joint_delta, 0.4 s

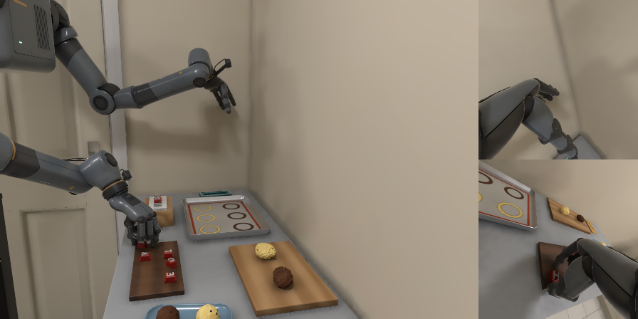R joints 6 30 -70 89 -22 -71 110, 393 -123 28, 1 0 -100, 87 -49 1, 19, tips 17 22 124, 26 71 125, 6 44 75, -13 40 67. L joints 26 11 -11 87 -31 -90 96, 657 322 354, 41 7 -91, -17 -97 -15, 96, tips 17 13 122, 29 -106 123, 6 -107 125, -18 -107 121. Torso joints 945. Camera 548 -963 418, 11 97 -20, 99 -11 1

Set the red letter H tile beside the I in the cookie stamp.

R502503497508505494498499t500500500i500499499m500500500r500500500 L500500500501500500500500t500500500i500500500m500500500
